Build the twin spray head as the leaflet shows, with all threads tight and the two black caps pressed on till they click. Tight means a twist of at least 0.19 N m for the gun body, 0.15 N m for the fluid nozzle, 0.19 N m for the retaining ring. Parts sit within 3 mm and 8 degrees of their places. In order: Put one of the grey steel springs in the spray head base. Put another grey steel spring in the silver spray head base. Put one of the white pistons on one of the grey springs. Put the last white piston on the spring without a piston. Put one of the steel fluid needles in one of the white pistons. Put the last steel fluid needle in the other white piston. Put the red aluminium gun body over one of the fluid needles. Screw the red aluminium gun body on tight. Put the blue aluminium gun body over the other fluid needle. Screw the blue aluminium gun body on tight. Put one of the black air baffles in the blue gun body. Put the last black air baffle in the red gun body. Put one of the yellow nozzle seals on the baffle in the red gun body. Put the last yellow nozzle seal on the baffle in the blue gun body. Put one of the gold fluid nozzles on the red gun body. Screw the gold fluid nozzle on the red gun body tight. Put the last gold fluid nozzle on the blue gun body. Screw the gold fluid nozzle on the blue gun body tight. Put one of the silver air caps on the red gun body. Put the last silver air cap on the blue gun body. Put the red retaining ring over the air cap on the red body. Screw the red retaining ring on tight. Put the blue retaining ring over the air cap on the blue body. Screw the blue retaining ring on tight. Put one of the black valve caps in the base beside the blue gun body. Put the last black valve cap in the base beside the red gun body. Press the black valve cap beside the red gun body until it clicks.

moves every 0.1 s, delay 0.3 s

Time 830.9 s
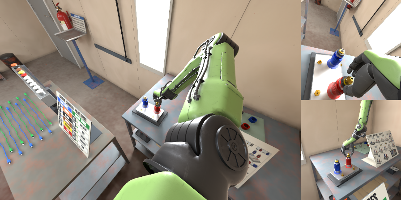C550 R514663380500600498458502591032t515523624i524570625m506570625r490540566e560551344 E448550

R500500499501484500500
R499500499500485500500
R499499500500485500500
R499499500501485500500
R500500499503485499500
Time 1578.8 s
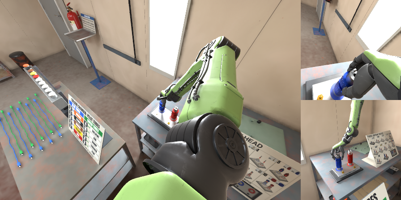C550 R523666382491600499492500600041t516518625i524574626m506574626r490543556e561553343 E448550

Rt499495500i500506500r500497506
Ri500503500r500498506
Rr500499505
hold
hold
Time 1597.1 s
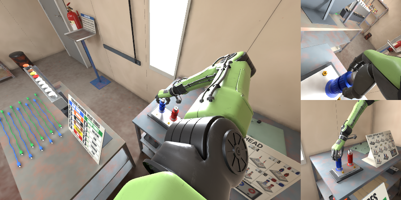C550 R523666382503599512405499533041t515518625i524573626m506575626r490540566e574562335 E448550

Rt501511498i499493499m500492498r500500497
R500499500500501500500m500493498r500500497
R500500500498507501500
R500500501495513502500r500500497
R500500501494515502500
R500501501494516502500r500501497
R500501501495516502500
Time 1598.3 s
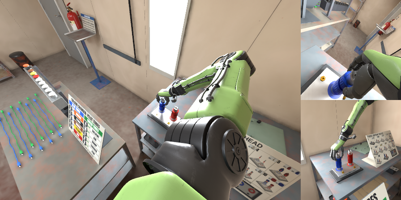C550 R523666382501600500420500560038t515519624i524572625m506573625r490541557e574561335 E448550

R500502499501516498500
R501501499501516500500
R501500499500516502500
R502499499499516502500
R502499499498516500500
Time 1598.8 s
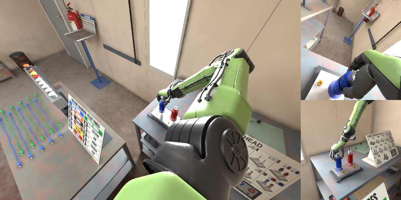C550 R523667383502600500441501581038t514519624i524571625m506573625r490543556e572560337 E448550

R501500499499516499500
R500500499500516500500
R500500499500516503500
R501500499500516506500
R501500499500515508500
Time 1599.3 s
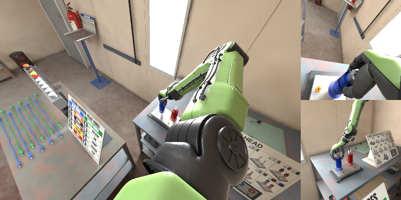C550 R524666382500600499466501594038t516520624i524572626m506573625r490543556e566555340 E448550

R501500499500510505500
Rt501508499i499495499m500495499
R500499499t500503500i500498500m500498500
Rt500499500i500501500m500501500
Rt500498500i500502500m500502500
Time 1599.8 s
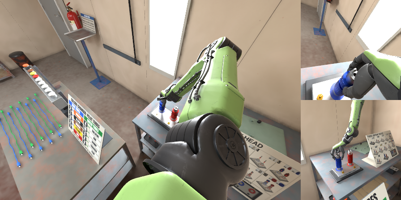C550 R523666382491600500491499600038t515520624i524573626m506573625r490543556e562553343 E448550

Rt500497500i500503500m500503500
Rt500496500i500504500m500504500
Rt500491500i500510500m500509500r500498504
Rr500499505
Rt500495500r500500506
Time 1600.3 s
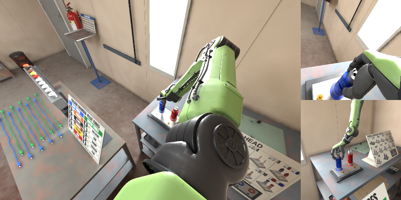C550 R524666382491600500492500600043t515517624i524575626m506576625r490543556e560553343 E448550

Rr500499506
R500500500500499500500
R499500500500493497500r500499503
R498500500500488493500
R498500500500485493500
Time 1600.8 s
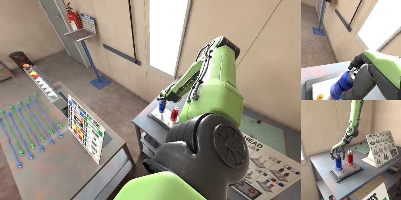C550 R524666382491600500492500600061t515509624i524585626m506585625r490541563e561553343 E448550

R499500500500484495500
R500499500500484498500
R501500500501484501500
R500501499501484501500
R500502499501484499500
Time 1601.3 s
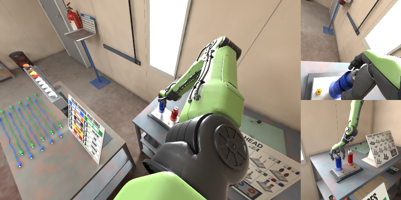C550 R523666382500600499472501596061t515509624i524585626m506585625r490540566e563554342 E448550

R499502500501484498500
R498502500500484499500
R499501500499484501500
R501499500498484502500
R501498500499484502500
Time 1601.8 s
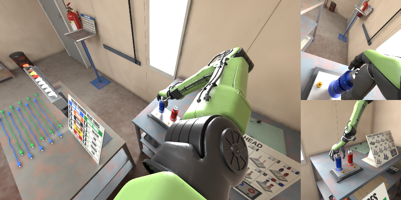C550 R523667382501600500446501584061t515509624i524585626m506585625r490540566e572559336 E448550

R500498500501484501500
R499499499503484499500
R500499499504485498500
R500498498504485498500
R500499498505484498500
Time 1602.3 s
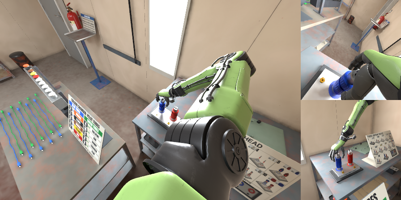C550 R523667382500600499424500565061t515509624i524585626m506585625r490540566e574561335 E448550

R500499499506484498500
R500499499506485498500
R500499499504491498500
hold
hold
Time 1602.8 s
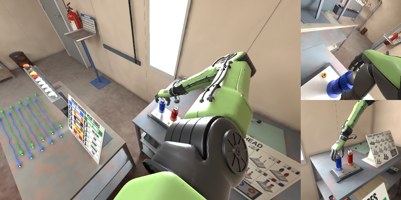C550 R523666382502600508409499541061t515509624i524585626m506585625r490540566e575562335 E448550

R500499499500500500500t500505500i500497500m500496500
Rt500506500i500496500m500495500
Rm500495500
Rt500504500i500495500m500495500
Rt500504500i500495500m500495500
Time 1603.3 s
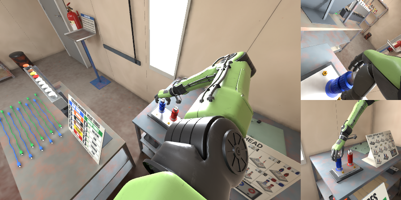C550 R523666382503599512406499533057t515511624i524584626m506583625r490540566e575562335 E448550

Rt500504500i500494500m500495500
Rt500504500i500494500m500495500
Rt500504500i500494500m500495500
R500500500t500504500i500493500m501500500
Rt500501500i499498499m500499499
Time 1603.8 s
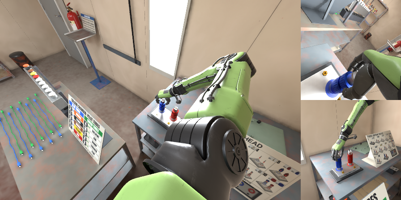C550 R523666381503599512406499533043t515518624i524576626m506575625r490540566e575562335 E448550

Rt500505499i499497499m500496499r500500499
Rt501508499i499496499m500494499r500500497
Rm500495499
Ri499495499m500495499r500500497
R500500500499501500500r500500497
R500500501497506501500
R500501501495512502500r500500497
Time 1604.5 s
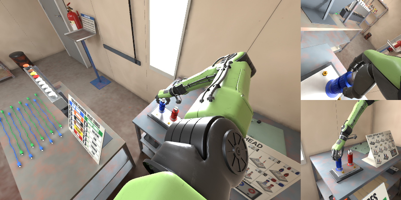C550 R523666381503599512406499533039t515519624i524572626m506574626r490540563e575562335 E448550

R500501501495516502500
R501501501495516502500t500508499r500501497
R501502501495516503500
R501502501495516502500t501510498i500495499m500495498
R501502501496516501500t502511498i500494499m500494498r500501499
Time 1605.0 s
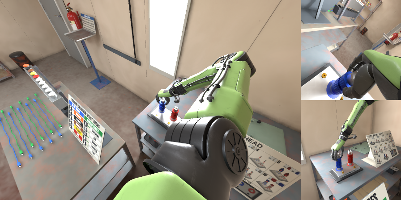C550 R523666382502600506411499546039t515519624i524572625m506574625r490540559e574561335 E448550

R501503501498516500500t502512498
R500503500500516499500t502511498i499494499r500501499
R500502499502516498500r500501499
R500501499502516498500
R501501499501516500500
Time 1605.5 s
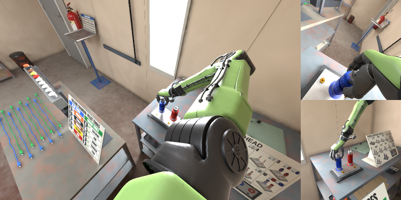C550 R523667382500600498428501569038t515519624i525571625m506573625r490542557e574561336 E448550

R501500500499516501500
R501499500499517502500
R501499500499516501500
R500499500499516500500t502508499i499496499m500496499
R500500500500516500500
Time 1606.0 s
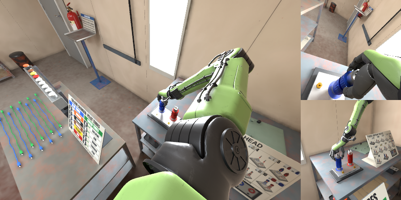C550 R523667382501600500448500585038t514519624i525571625m506573625r490543556e572559337 E448550

R500500500500516502500i499495499
R501500499500516506500
R501499499500515508500
R501499499500510505500
Rt501506500i499496500m500497500
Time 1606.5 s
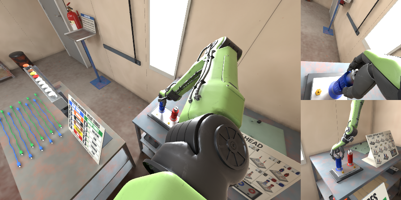C550 R524666382498600499477501597038t516519624i524572625m506573625r490543556e562553343 E448550

R500499499500500500500t500502500i500499500m500499500
Rt500499500i500501500m500501500
R500500499t500498500i500502500m500502500
Rt500497500i500503500m500503500
Rt500495500i500504500m500504500
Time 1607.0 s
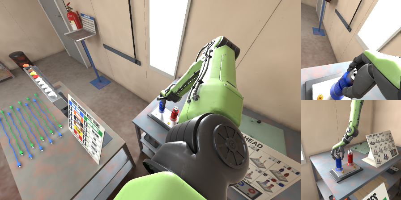C550 R523666382491600500492500600039t515519624i524573626m506574625r490543556e561553343 E448550

Rt500492500i500510500m500508500r500498504
Rt500493500i499509500m500507500r500499505
Rr500499505
Rr500499506
R500500500500499499500r500499505
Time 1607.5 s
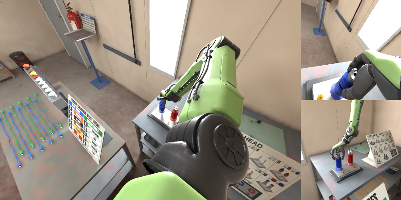C550 R523666382491600499491500600051t515513624i525579626m506580625r490542557e561553343 E448550

R499500500500494496500r500499504
R498500501500488493500
R498499501500485493500
R499499500500484495500
R501499499500484499500
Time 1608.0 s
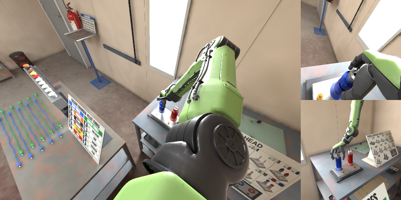C550 R523666382492600499490500600061t515509624i524585626m506584625r490541565e560553343 E448550

R501500499500484501500
R500501499501484500500
R499502499502484499500
R499502499501484498500
R499502500500484499500
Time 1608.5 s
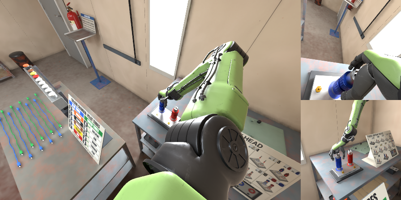C550 R523666382500600499461501592061t515509624i524585626m506584625r490540566e568556339 E448550

R500500501498484501500
R501500500497484503500
R501499500499484502500
R500498499501485500500
R499498499503485499500
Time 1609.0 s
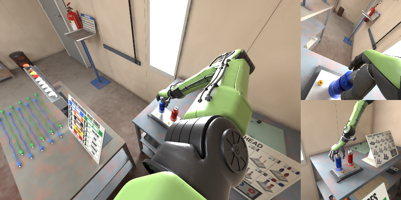C550 R523667382501600499436501577061t515509624i524585626m506584625r490540566e573560336 E448550

R500498499504484499500
R500499499505484498500
R500499498505484498500
R500499498506484498500
R500499499506485498500
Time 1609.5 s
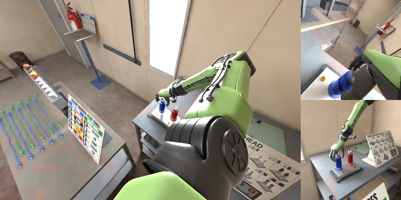C550 R523666382501600502417500556061t515509624i524585626m506584625r490540566e574561335 E448550

R500499499504491498500
hold
hold
Rt500504500i500497500m500496500
Rt500505500m500495500
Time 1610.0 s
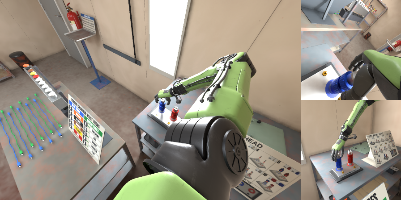C550 R523666382503599512406499533061t515509624i524585626m506584625r490540566e575562335 E448550

Rt500505500i500496500m500495500
Rt500504500i500496500m500495500
Rt500504500i500496500m500495500
Rt500504500i500495500m500495500
Rt500504500i500495500m500495500
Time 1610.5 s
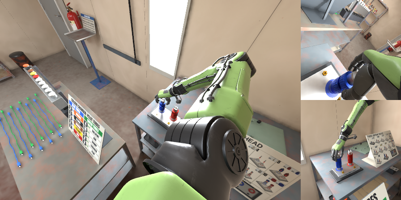C550 R523666382503599512406499533052t515513624i524581626m506579625r490540566e574562335 E448550

Rt500504500i500494500m500495500
Rt500504500i500494500m500500499
Rt500499500i500493500
Rt500503499i500497499m500497499
Rt500508499i499496499m500494500r500500498
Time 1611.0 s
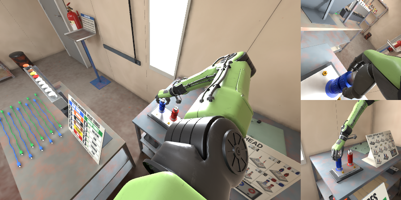C550 R523666382503599512406499533040t515518625i524574626m506574626r490540566e575562335 E448550

Rt501512498i499495498m500493499r500500497
Rt500508499i499496499m500495499r500500497
R500500500500501500500r500500497
R500500500497506501500r500500497
R500500501495512502500i500495499r500500497
R500501501494515502500
R500501501494516502500t502508499r500501497
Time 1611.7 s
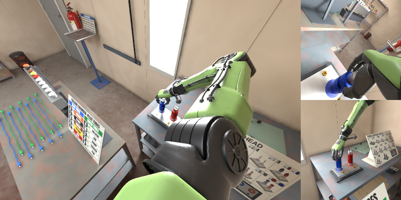C550 R523666382503599512406499533039t515519624i524573625m506573626r490540563e575562335 E448550

R500501501495516502500t502509499m500495499
R500502500496516502500t502510498i499495499m500494498r500501498
R501502500497516502500t502511498i499494499r500501498
R501502500497516501500m500494499
R500502500499516499500r500501499
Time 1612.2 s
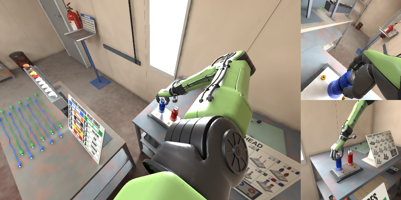C550 R523666382501600502417500556038t515519624i524572625m506573625r490541558e574561335 E448550

R500502499502516497500r500501499
R500501499502516498500
R500501499501516500500
R501500499500516502500
R501499500499516502500
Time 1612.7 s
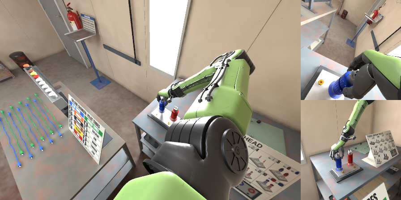C550 R523667382501600499436501577038t515519624i524572625m506573625r490543556e573560336 E448550

R501499500498516500500t503512498
R500500500499516499500
R499500499500516500500
R500500499500516503500
R501500499500516506500
